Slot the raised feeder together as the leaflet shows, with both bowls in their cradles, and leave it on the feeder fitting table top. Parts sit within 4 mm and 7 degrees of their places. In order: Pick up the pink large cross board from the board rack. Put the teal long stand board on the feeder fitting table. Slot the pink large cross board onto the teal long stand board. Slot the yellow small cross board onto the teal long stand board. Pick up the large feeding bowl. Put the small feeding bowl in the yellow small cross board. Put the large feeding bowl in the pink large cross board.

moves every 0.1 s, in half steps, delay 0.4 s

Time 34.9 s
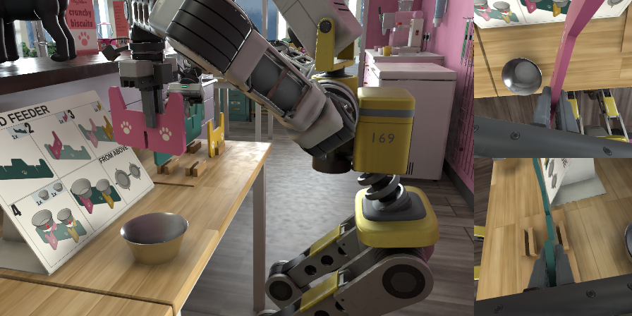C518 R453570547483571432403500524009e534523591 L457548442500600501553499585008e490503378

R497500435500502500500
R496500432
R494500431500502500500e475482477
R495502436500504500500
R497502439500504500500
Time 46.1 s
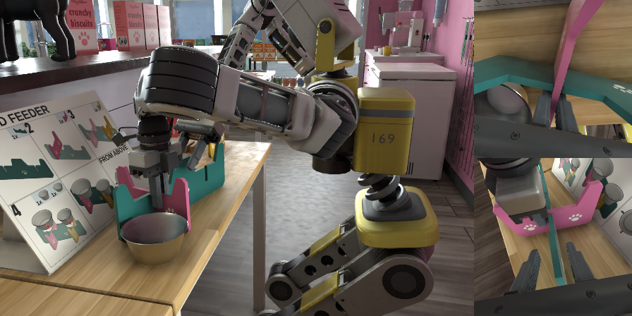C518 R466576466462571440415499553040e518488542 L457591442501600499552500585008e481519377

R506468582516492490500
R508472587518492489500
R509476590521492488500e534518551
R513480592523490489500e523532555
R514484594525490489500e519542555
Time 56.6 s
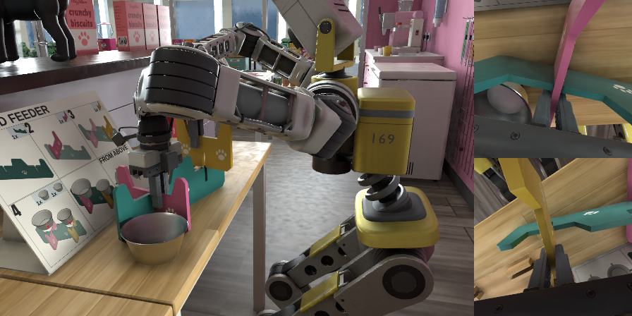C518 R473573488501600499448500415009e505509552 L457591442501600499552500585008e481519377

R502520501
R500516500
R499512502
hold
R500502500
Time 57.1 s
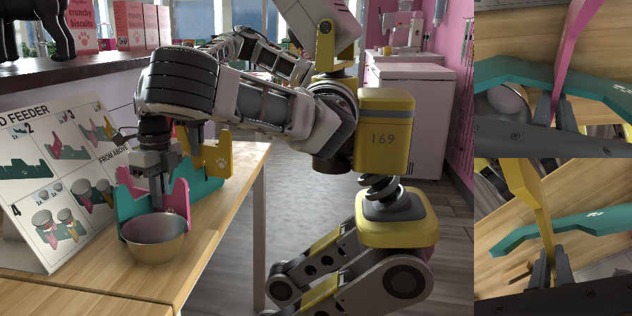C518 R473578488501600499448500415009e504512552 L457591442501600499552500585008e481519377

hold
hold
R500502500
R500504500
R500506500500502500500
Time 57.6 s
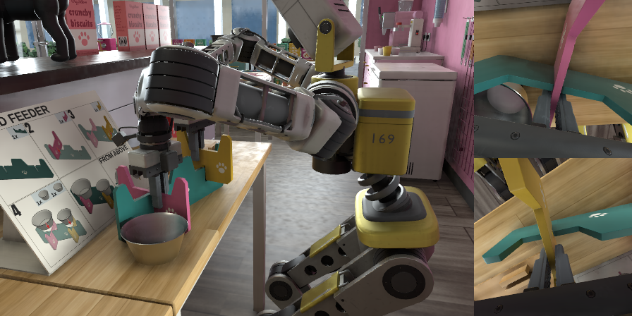C518 R473581488501600499448500415009e503513553 L457591442501600499552500585008e481519377

R500508500
R500510500
R500512500
R501516498
R501518498
R500520500
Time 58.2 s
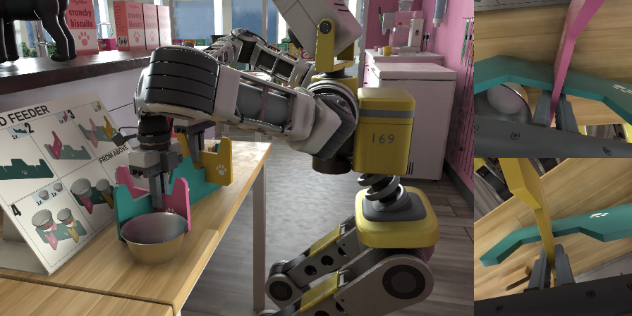C518 R472582488501600499447500415009e503514552 L457591442501600499552500585008e481519377

R500520500
R502518501
R502514501
R500512500
R500510500
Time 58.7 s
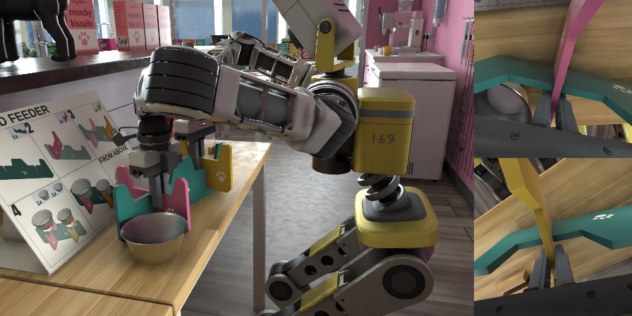C518 R472587488501600499447500415009e502516552 L457591442501600499552500585008e481519377

R500508500
R500506500
R500506500e501496498
hold
R499504502
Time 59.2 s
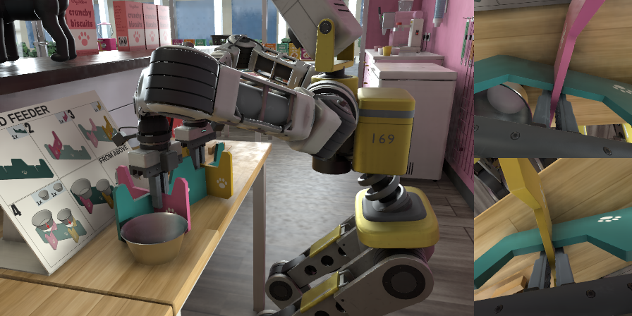C518 R473591488501600499447500415009e501518552 L457591442501600499552500585008e481519377

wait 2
R499502502
R499498502
R499496502
R500492500
hold
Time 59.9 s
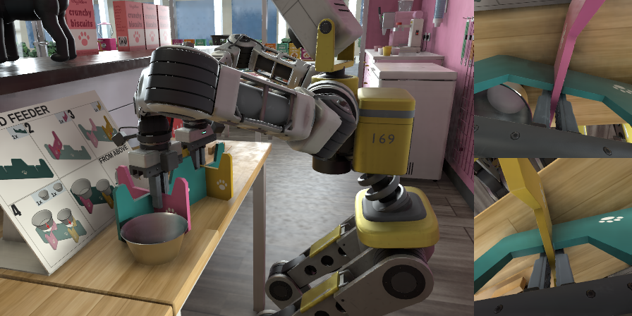C518 R473592488500600500447500415009e501517552 L457591442501600499552500585008e481519377

hold
hold
R498504499
R498508499
R500510500
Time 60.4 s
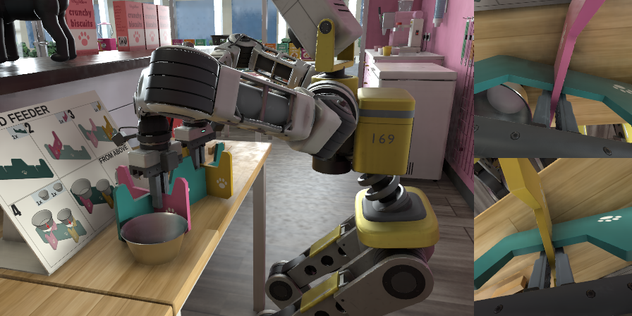C518 R472591488501600499447500415009e501517552 L457591442501600499552500585008e481519377

R500508500
R500512500
R500514500
hold
hold
hold
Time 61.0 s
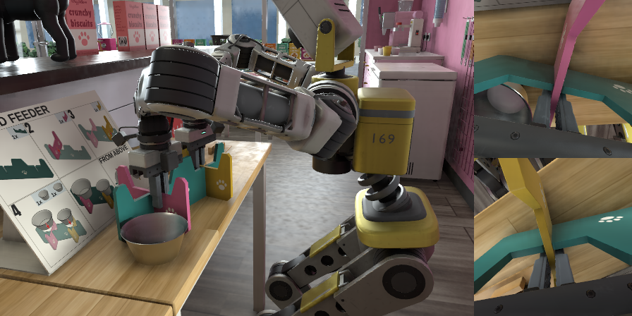C518 R472592488500600500447500415009e501518552 L457591442501600499552501585008e481519377

R500506500
R502502501498500499531 L498500499500500500531
R502500501
L500500500
R501500498
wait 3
R500482500 L500484500
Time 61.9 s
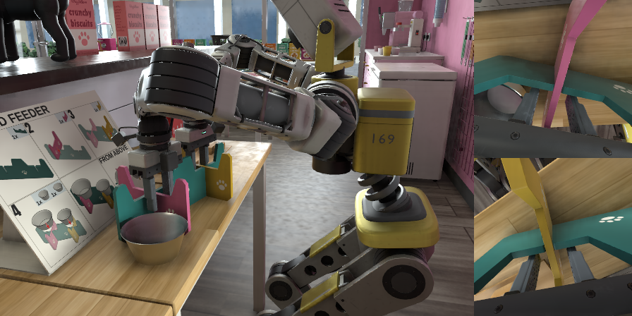C518 R473592488500600499447499415040e501518552 L457591442501600499552501585039e481519377

R500462500 L500466500
R500438500 L498448499
R501424503 L496436498
R504422506 L496432494e514474498
R505430513 L494436489
R499452526499504502500 L491458476501500498500
R490474541497510501500 L487480461503500497500
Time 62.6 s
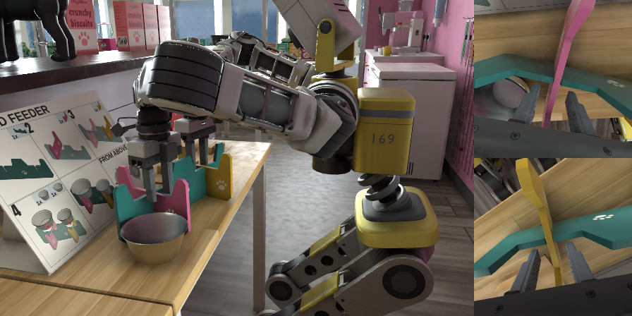C518 R473584488500600499447499415040e502514553 L456585442501600499552501585039e483517376

R480482561496516505500e530496545 L483492441509500495500
R471484577495520506500 L480496429511500494500
R467484586492524507500 L483498424512502492500
R464488591491528509500 L485500423512502492500
R463494593491528509500 L491502430512500492500
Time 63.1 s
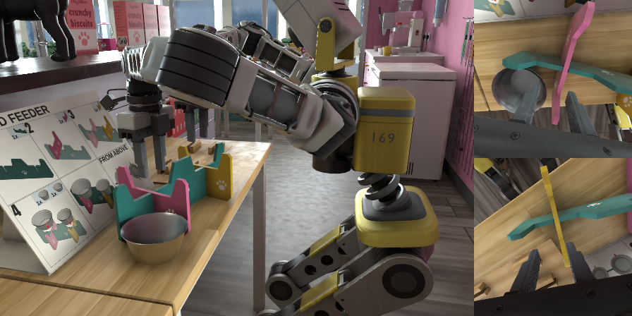C518 R472568494500600498444498417040e508508558 L454571436502600500552499585039e487514372

R461498594491528509500e537514548 L493508439511500494500
R460500587494528508500 L494524446511500494500
R461500579496526509500 L495538449510500492500
R456504576495526511500 L496546456510500492500
R448504579494528513500 L498546466510500493500
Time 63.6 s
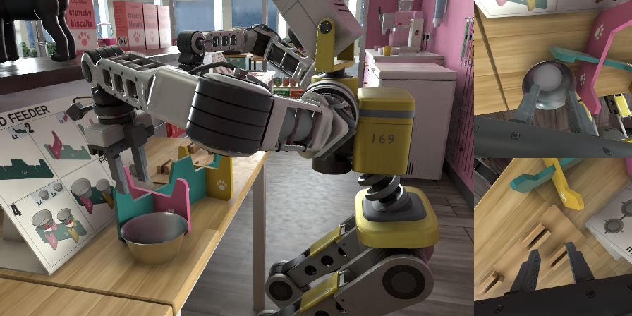C518 R463564518490599491427487433040e518511574 L450570416508599513552484584039e497526359

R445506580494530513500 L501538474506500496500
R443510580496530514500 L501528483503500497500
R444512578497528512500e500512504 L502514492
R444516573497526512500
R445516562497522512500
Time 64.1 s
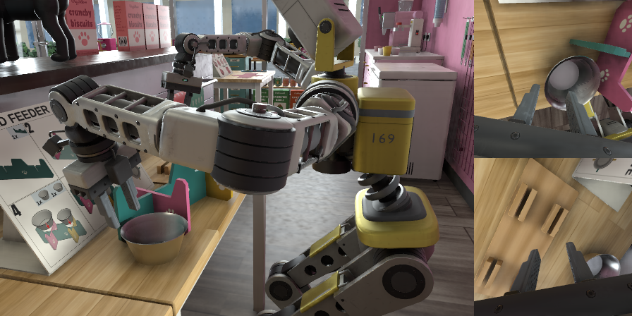C518 R451565541478597489414476456040e525516583 L449580403515596524551472581039e503535354

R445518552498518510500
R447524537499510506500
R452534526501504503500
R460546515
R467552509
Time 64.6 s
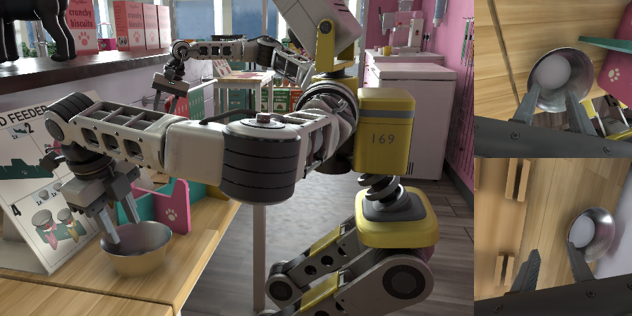C518 R435569561466594492409465480040e524521584 L449584401516595525551470581039e504537353

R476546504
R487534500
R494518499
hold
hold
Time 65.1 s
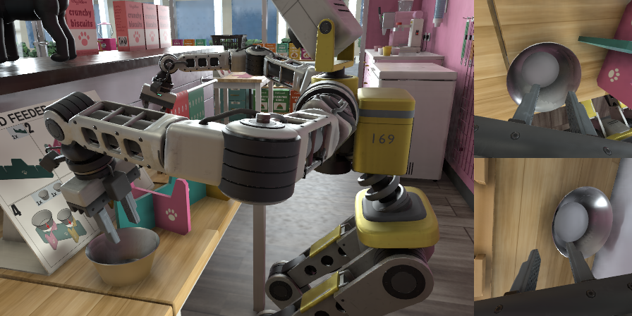C518 R423579568463593494409462485040e515528579 L449584401516595525551470581039e504537353

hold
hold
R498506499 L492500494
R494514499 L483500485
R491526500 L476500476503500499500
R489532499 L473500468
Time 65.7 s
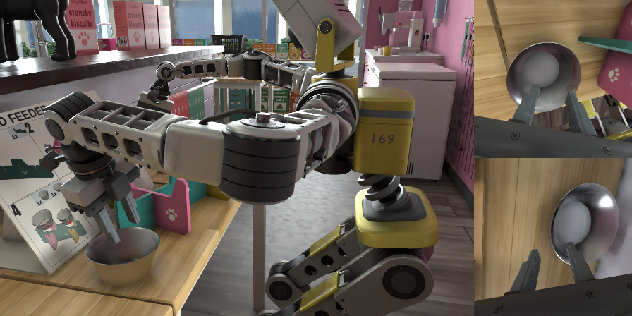C518 R421584568463593494409462485040e513530578 L449584401516595525551470581039e504537353

R487532499 L472502465
R486532496 L473504468
R488530497 L479506470
R491528496499500497500 L483508475
R494520499 L489508482
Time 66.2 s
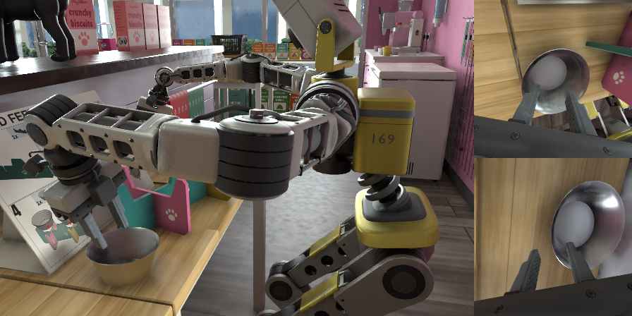C518 R419589568463593494409462485040e512533577 L444584396516595527551469580039e502536354

R496512500500500500500 L492508488
R498504499 L496504494
hold
L500500500
R499500502500500500460
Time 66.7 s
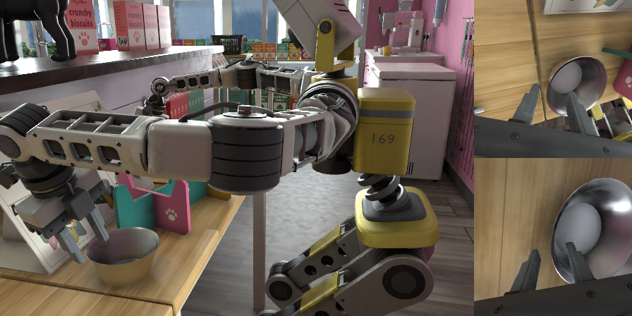C518 R416597568464593493408463485040e508538574 L439585388517595527551469580039e500535356

hold
hold
hold
hold
hold
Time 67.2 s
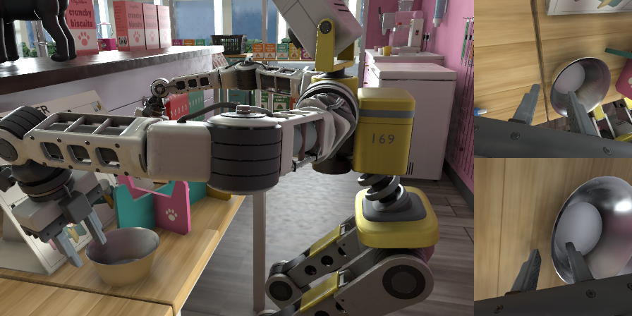C518 R416597568463593494408463485023e508538574 L439586387516595526551469580039e500535356

L501508503
L502518505
L506530507
L507536508
L507534508
L506530507
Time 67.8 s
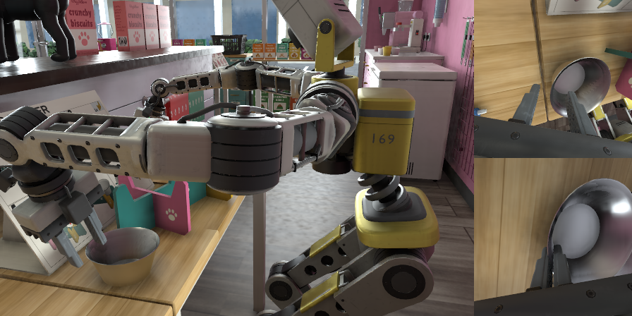C518 R416597568463593494409462484004e508538574 L439587388516595526551469580039e500535356

L505522504
L503514503
hold
L500502500
L500500500500500500460
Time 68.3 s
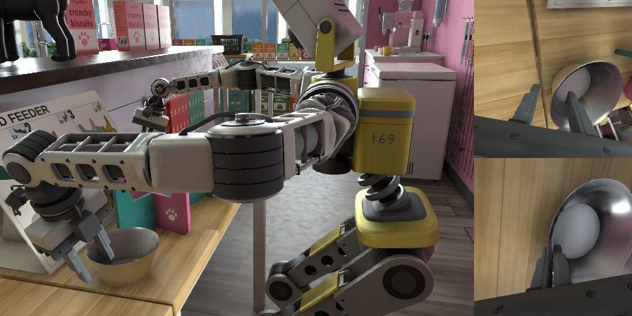C518 R416597568463593494409462484004e508538574 L440595390516595526551469580039e500538355

hold
L500500500
hold
L498502499498500499500
hold
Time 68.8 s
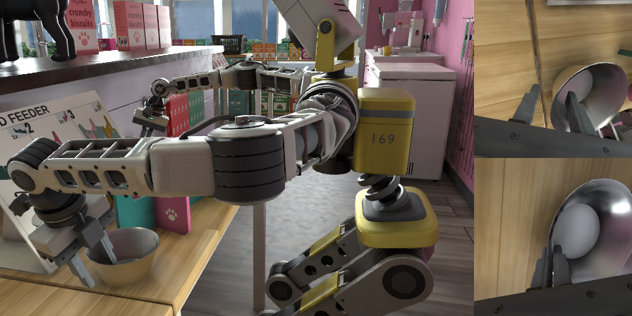C518 R416597568463593494409462484004e508538574 L441597390516595526551469580032e501538355

hold
hold
R501486498 L500492500
R502470496 L500480500
R506452496 L500464500
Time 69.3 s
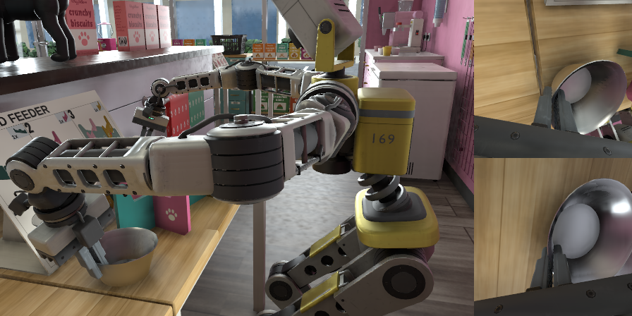C518 R416597568463593494409462484004e508538574 L441597390517595527551469580006e500538355

R513442495e514462509 L500454500
R526442492 L500448500
R539450487 L500446500
R550458481 L500448500
R558462480 L501450503
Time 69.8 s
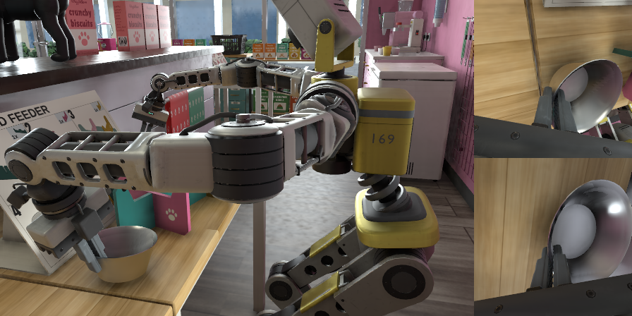C518 R417591567464593494408463485004e509535574 L441593390517595526551469581006e501537355

R557464478 L501450503500502500500
R554466479 L503450503500504500500
R554468479 L503452503500506500500
R554470479 L502452505500506500500
R554470479 L502456505500506500500
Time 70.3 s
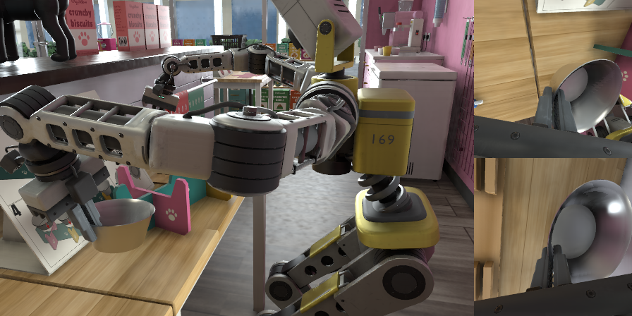C518 R428578563463593494408463485004e519525582 L441578390517595526551469580006e500535356

R554474479e539482516 L502462505
R551480480 L503470503501504498500
R546484482 L502480501
R535490487 L500490500500502500500
R524492491
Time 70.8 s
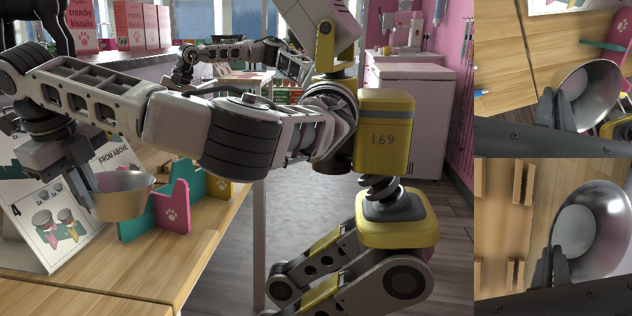C518 R443569557463593494408463485004e530520588 L441565391518595525555470578006e498531357

R511496494
hold
R500500500
hold
L501500503
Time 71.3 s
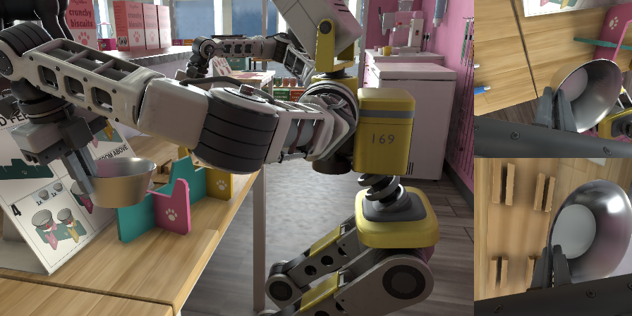C518 R455566553464593494408463485004e538518591 L442560392519595525557469577006e497530358

L504500515503504499500
L507498532504508500500
L511496552506510501500
L515494567507514499500e491486509
L519494573507516499500
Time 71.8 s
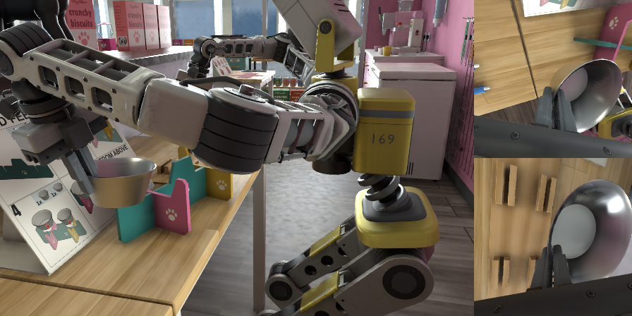C518 R455566553464593494408463485004e538518591 L442560392519595525557469576006e497530358

L518494575505516498500
L519496573505516498500
R500498500499500502500 L519498573504518500500
L517496572502518501500
L517496572502516501500
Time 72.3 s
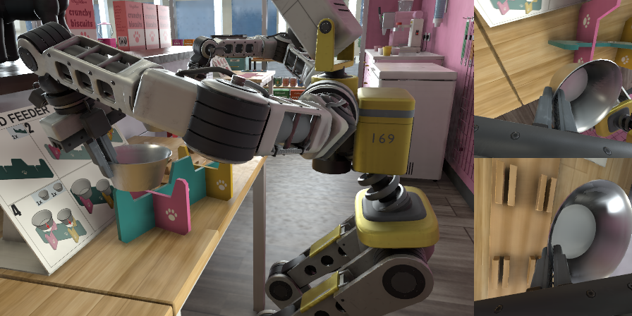C518 R455566553464593494408463485004e538518591 L446559409522594527566465567006e495527360

R500500500 L518496570502516501500e476476533
L518496570500518500500
L518496570500518500500
L519498568501518498500
L519500568501516498500
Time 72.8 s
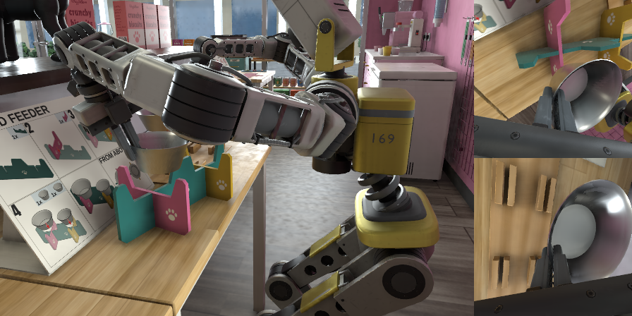C518 R455566553463593493408463485004e538518591 L451559429526593525576464555006e489523367

L518500570500516500500
L518498570500516500500e474478552
L519498573502516501500
L518500575502518501500
L519502577500518500500
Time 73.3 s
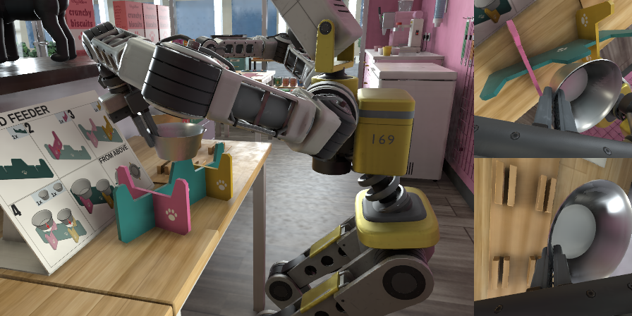C518 R455566553463593493408463485004e538518591 L456558448531593519584464541006e481518378

L518504579500518500500
L518506575500516500500
L517512559501510498500e489494552
L516522542503504499500
L509538524502502501500
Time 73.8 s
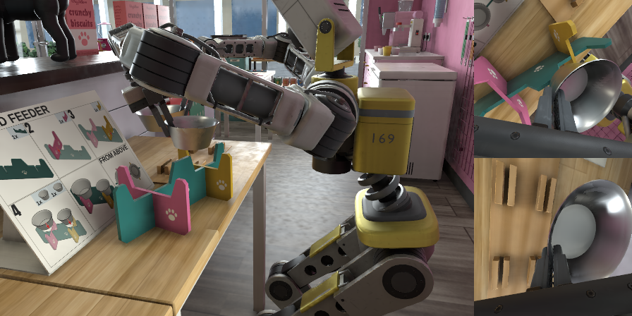C518 R455566553463593493408463485004e538518591 L461558470533593514590464526006e473513395

L506550511
L503544503
L501530498
L501514498
hold
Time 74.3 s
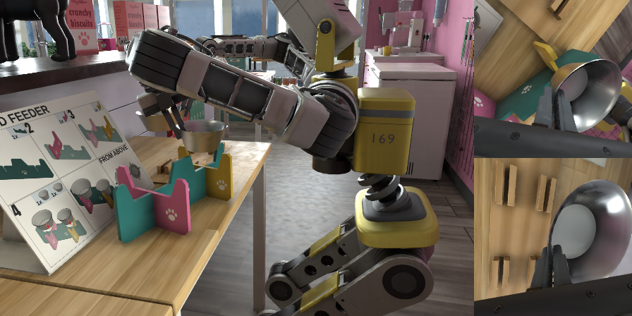C518 R455566553463593493408463485004e538518591 L465565482534593512591464520006e470514407

hold
L500504500
L500510500
L500514500499500497500
L498518499
L500518500499500497500
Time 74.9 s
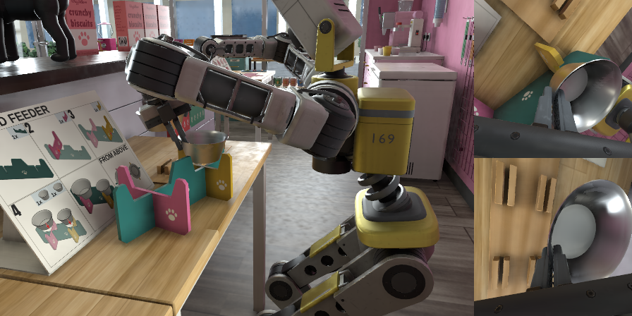C518 R455566553463593493408463485004e538518591 L465571482534593512591464520006e468517407

L500516500499500497500
L500512500
L500508500
hold
hold
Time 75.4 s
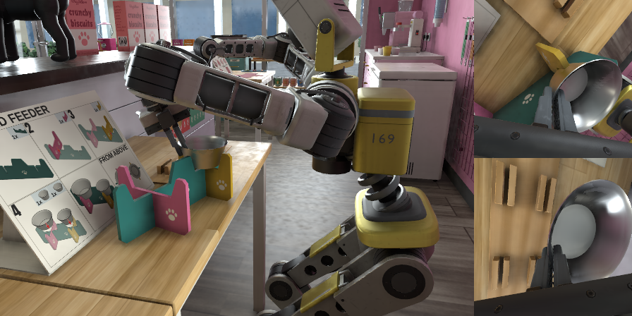C518 R455566553463593493408463485004e538518591 L465575482536593511591463520006e467519408

hold
L501502498
L501504498500500500514
L500504500500500500506
L500502500
hold
L500498500499500502512
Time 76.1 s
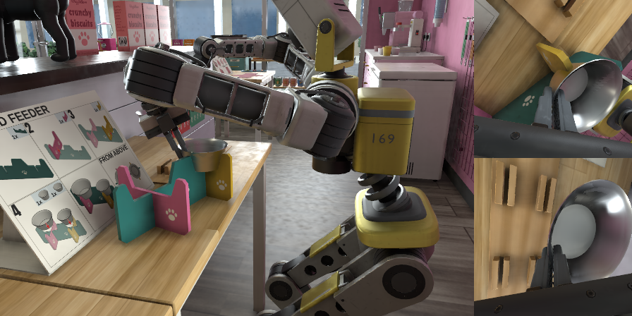C518 R455566553463593493408463485004e538518591 L465577482537592511590462520006e467520408

hold
hold
hold
hold
hold
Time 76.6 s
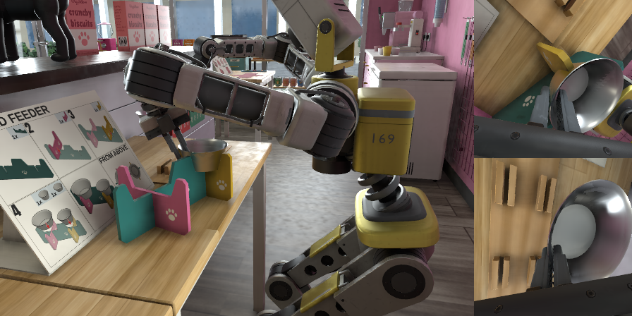C518 R455566553463593493408463485004e538518591 L465577482536592511590462520024e467520408

L494484499
L484464497
L476440495
L473426492e511470505
L476434485
L479454475500498500500
L479470455498492504500
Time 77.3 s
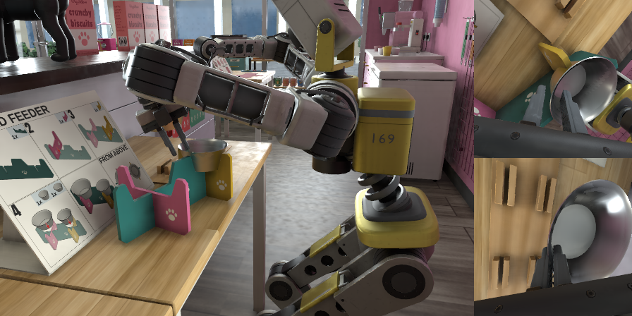C518 R455566553463593493408463485004e538518591 L463572482536593510590462520024e467519408

L480476433497488505500
L481480416495484506500
R502498496 L480482405494480508500e530492426
R510492487 L480488400494480508500
R522484473500500504500 L485492400495480506500
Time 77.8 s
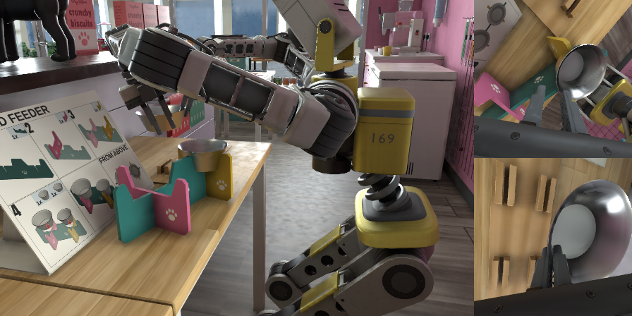C518 R455566553463593493408463485004e538518592 L456558473534593511590464524024e470513405

R532478455499498506500 L486496406497480505500
R538472443499498506500 L490498412497482505500
R539472434500498504500 L492500417496482505500e536514446
R536476431500498504500 L494502418497482503500
R529482432500498504500e491470481 L496502419497480503500
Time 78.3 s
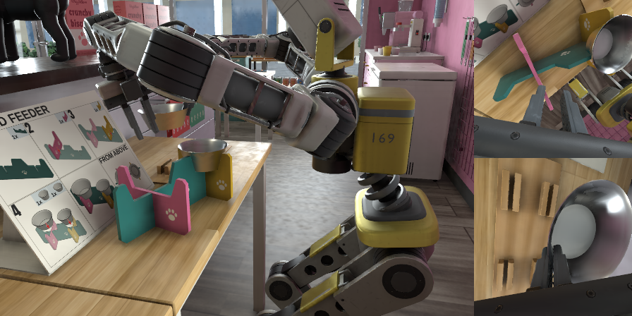C518 R458563549461592493409461485004e540517592 L451554447525596513586471542024e478513384

R523488431 L498504418497480503500
R515494430499498502500 L499504416497480503500
R510496425 L500504414497480503500
R508496422 L501500412497478501500
R507494419500496500500e462466449 L503500413497478501500
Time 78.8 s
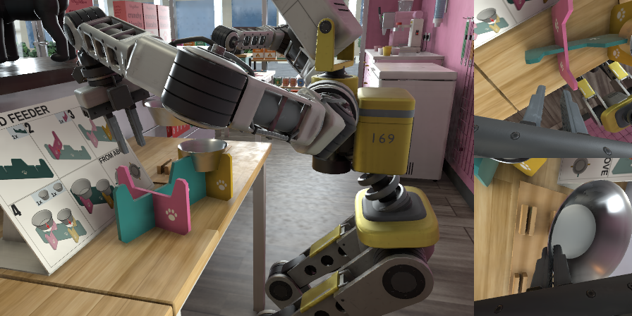C518 R468557530458590493411457483004e540511589 L450554424519597515578476558024e489519369

R505494418 L505504423497480501500
R503494418 L505506436497484501500
R500496419499498502500 L504506453499488502500
R500498419 L502504468500490500500
R498498418e466478431 L501502483
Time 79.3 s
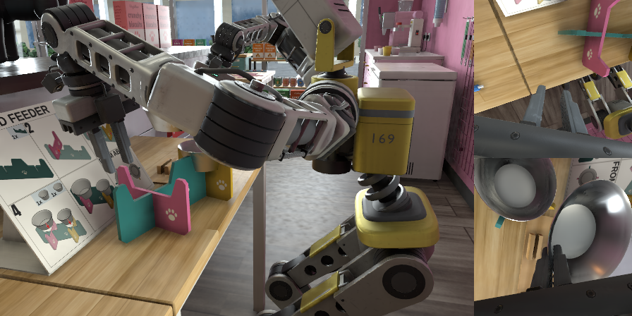C518 R471556509458590492412457481004e530502578 L450555400514598516565478573024e499528358

R495498416498498499500
R496498414
R496502414499498502500e475490420
R497504412
R496506414
